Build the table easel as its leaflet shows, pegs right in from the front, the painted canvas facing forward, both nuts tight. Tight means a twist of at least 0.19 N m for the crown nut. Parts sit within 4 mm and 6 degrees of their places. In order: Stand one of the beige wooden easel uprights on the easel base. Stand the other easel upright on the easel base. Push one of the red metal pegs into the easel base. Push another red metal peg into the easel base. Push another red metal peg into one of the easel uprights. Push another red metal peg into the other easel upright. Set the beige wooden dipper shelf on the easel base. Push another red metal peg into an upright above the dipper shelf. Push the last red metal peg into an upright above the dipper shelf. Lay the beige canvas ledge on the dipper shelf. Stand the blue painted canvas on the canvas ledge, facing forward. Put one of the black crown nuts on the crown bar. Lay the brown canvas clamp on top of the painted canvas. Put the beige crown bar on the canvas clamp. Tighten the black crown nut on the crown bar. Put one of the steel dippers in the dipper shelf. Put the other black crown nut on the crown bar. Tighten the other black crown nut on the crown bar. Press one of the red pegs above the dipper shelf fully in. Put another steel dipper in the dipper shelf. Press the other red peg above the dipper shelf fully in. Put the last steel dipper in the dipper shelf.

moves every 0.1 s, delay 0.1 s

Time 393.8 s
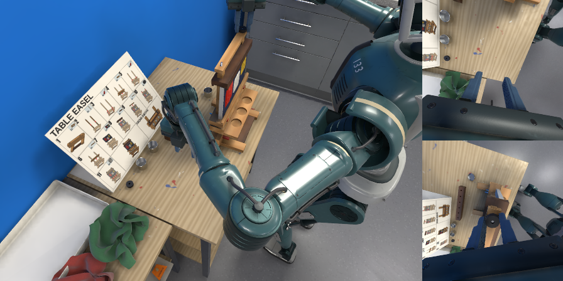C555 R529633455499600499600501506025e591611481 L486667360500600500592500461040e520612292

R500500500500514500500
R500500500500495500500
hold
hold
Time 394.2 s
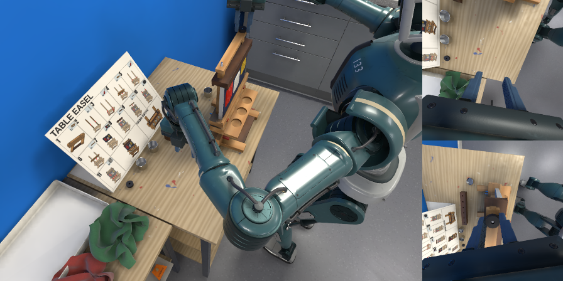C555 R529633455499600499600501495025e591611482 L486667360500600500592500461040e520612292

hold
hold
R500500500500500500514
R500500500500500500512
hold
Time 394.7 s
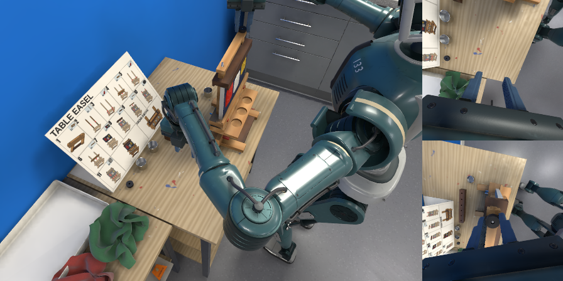C555 R529633455499600499600501499034e591611482 L486667360500600500592500461040e520612292

hold
hold
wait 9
R500500500500493500500
R500500500500481500500
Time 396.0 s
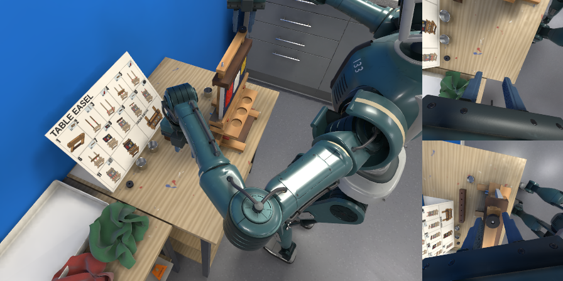C555 R529633455499600499600501501037e591611482 L486667360500600500592500461040e520612292

R500500499500472500500
R501500499500469500500
R501500500500469500500
R500500501500469500500
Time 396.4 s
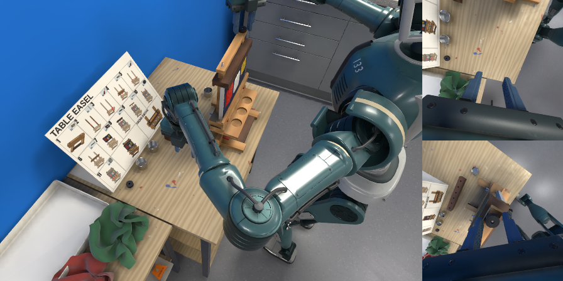C555 R529633454500600499591501540037e591611482 L486667360500600500592500461040e520612292

R500500500500476500500
R500500499500489500500
hold
hold
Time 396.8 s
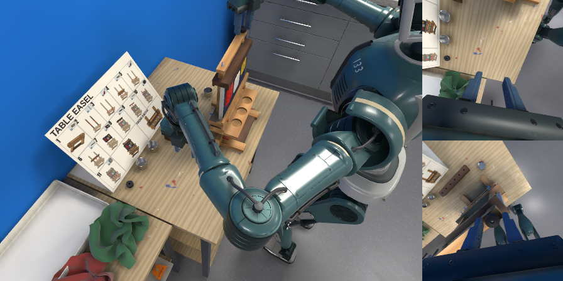C555 R529633454500600499577501564037e591611482 L486667360500600500592500461040e520612292

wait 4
R501500500500500500463
hold
R500500500
hold
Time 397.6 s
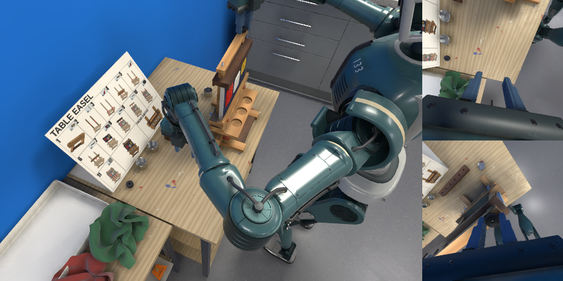C555 R529633454500600499577501564025e592611482 L486667360500600500592500461040e520612292

hold
hold
hold
hold
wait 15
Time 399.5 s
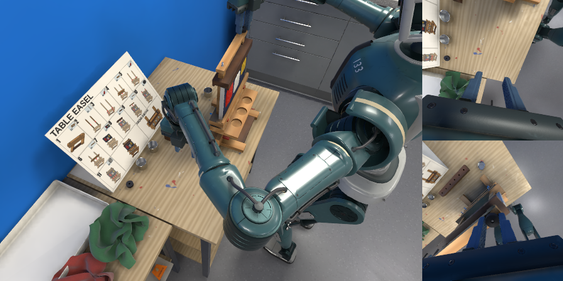C555 R529633454500600499577501563025e591611482 L486667360500600500592500461040e520612292

R500500500500502500500
R500500500500506500500
R500500500500510500500
R500500500500510500500
R500500500500507500500
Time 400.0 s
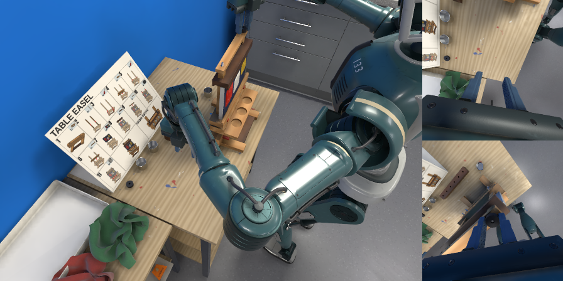C555 R529633454500600499582501557025e591611482 L486667360500600500592500461040e520612292

R500500500500505500500
R500500500500504500500
R500500500500504500500
R500500500500504500500
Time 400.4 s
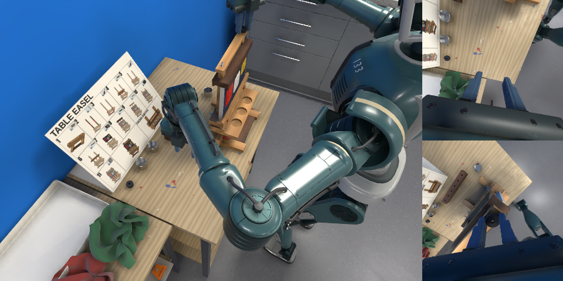C555 R529633454500600499586501550024e591611482 L486667360500600500592500461040e520612292

R500500500500504500500
R500500500500504500500
R500500500500503500500
R500500500500505500500
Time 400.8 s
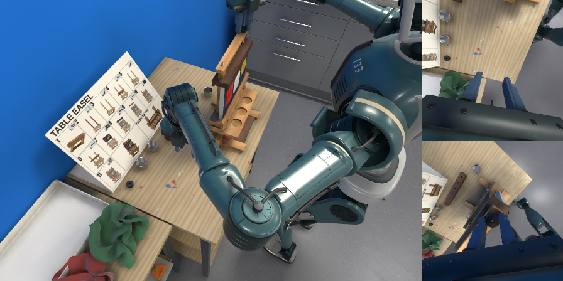C555 R529633454500600499589501545024e591611482 L486667360500600500592500461040e520612292

R500500500500508500500
R500500500500510500500
R500500500500511500500
R500500500500512500500
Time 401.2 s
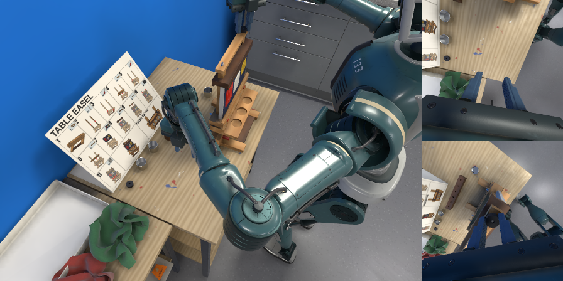C555 R529633454500600499593501536024e591611482 L486667360500600500592500461040e520612292

R500500500500497500500
hold
hold
hold
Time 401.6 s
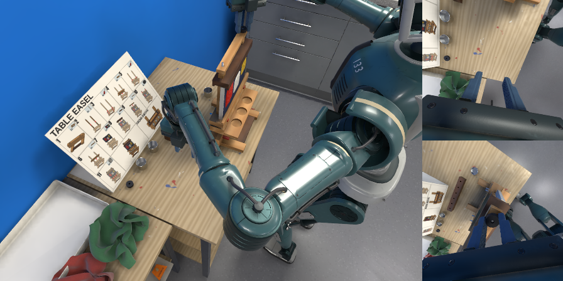C555 R529633454499600499594501534023e591611482 L486667360500600500592500461040e520612292

hold
R500500500500499500514
hold
hold
hold
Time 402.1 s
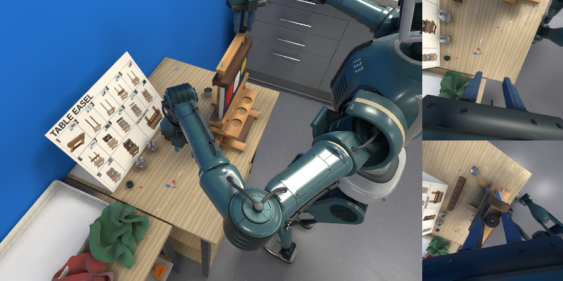C555 R529633454499600499594501535037e591611482 L486667360500600500592500461040e520612292

hold
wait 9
R501497500
R501492500500500500504e503488501
R501487500e504481500
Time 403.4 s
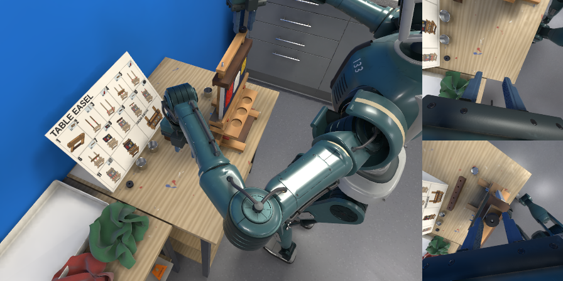C555 R529632454500600499594501535037e592611482 L486667360500600500592500461040e520612292

R501484501501498502500e506479501
R501486504501494504500e510482505
R502489507501491506500e514485510
R503493509502488508500e518489514
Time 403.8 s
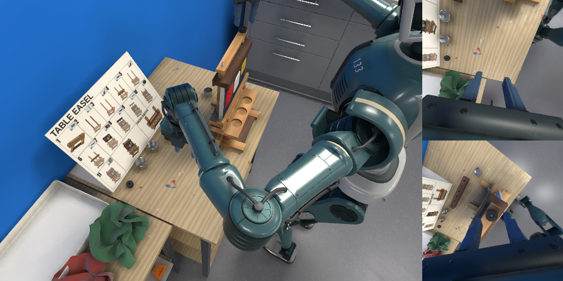C555 R530626455496600500591504540041e594603483 L486667360500600500592500461040e520612292

R503496510502487510500e521491516
R503497509502486510500e523493516
R504497509502485510504e523494515
R504497509503485510500e522499515
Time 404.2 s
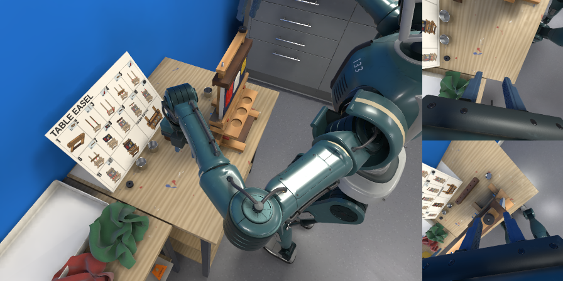C555 R532624460479598500578516561045e605598491 L486667360500600500592500461040e520613292

R503497510503486510500
R502496509502486510500
R502497509502486510500
R503497509502486511500
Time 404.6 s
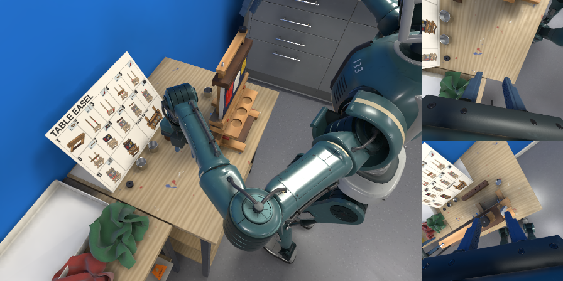C555 R533622464465594498560524576045e613601497 L486667360500600500592500461040e520613292

R504496509502485510500
R504496509502485510500
R503497509503486510500
R503499508503486510500
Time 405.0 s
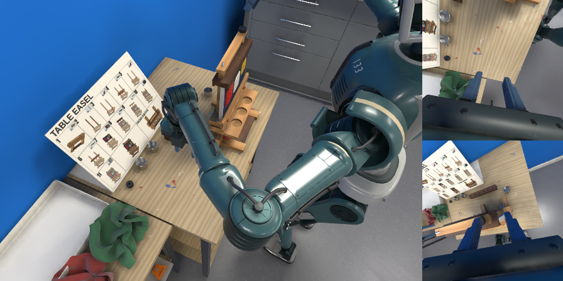C555 R534621467453588493540529587045e620604501 L486667360500600500592500461040e520613292

R503500507502486510505
R503503507502486510500
R503504508502486510500
R502504508502485510500e520514507
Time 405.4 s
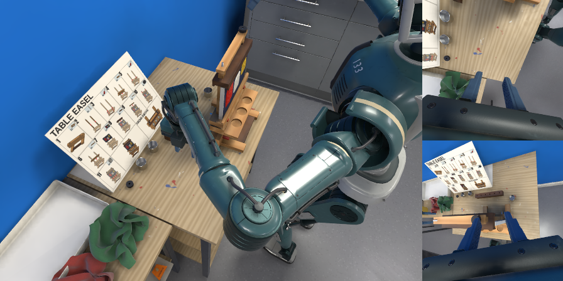C555 R535621470442580485516530594045e628611505 L486667360500600500592500461040e520613292

R502504507502485510503
R503505507503486510500
R503506507503486510500
R503505507502485511500
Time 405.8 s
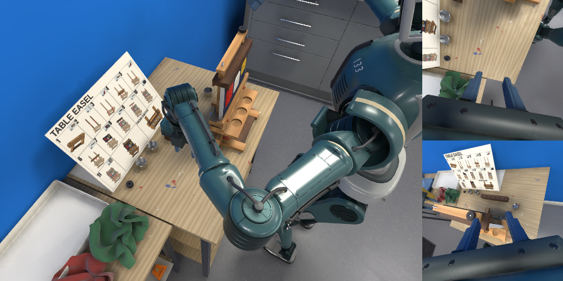C555 R537624474435571473488526596048e637619508 L486667360500600500592500461040e520612292

R504505507502485510500
R504505507502486510500
R504504507502486510506
R504504508503486510500
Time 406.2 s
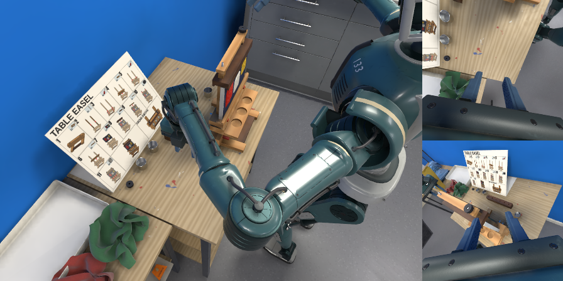C555 R538625476432562461466520592048e642624508 L486667360500600500592500461040e520612292

R504504507503485511503
R505505507502485511500
R505505508502486510500
R504505507503487509500
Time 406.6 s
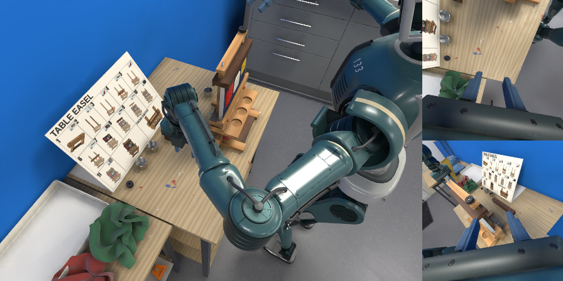C555 R541628480433552447442509581052e645632508 L486667360500600500592500461040e520612292

R503504505503487509500
R502503503502490507500
R502502502501494504500
hold
